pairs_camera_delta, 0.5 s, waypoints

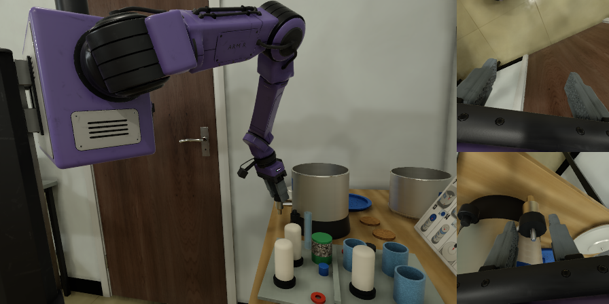R 167 141 858, 37 87 32, -46 -13 88, 43. L -339 -80 1057, 5 98 17, -63 -10 77, 94. Base. Camera 398, -6 -98 -17

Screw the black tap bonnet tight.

R: position x=+0 y=+0 z=+0 rotation rx=-0.7 ry=-12.6 rz=-2.3 grip=-12 | L: position x=+0 y=+0 z=+0 | base forward=+0 left=+0 turn_left=+0.0
